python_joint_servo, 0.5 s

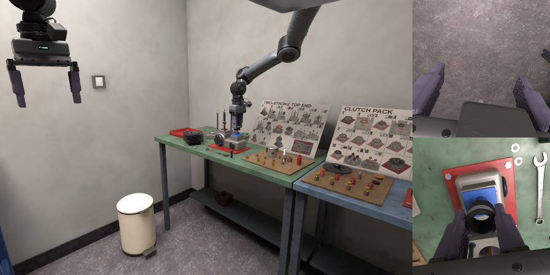R joints 35 39 -42 50 -66 -33 76, 489 -431 142, 0 0 -100, 0 100 0, 36. L joints 8 84 -22 117 -80 -11 118, 325 458 361, 0 0 -100, 0 -100 0, 94. Torso joints 699. Base. Camera -284 555 403, 70 -67 -25, -69 -72 -1
right.servo_j([0.619, 0.681, -0.731, 0.867, -1.154, -0.569, 1.320])
right.gripper.move(0.036)
left.servo_j([0.143, 1.470, -0.388, 2.042, -1.397, -0.200, 2.052])
left.gripper.move(0.094)
torso.move(0.699)
base.move(0.000, 0.000, 0.000)

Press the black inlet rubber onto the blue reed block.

right.servo_j([0.619, 0.661, -0.745, 0.828, -1.111, -0.570, 1.297])
right.gripper.move(0.026)
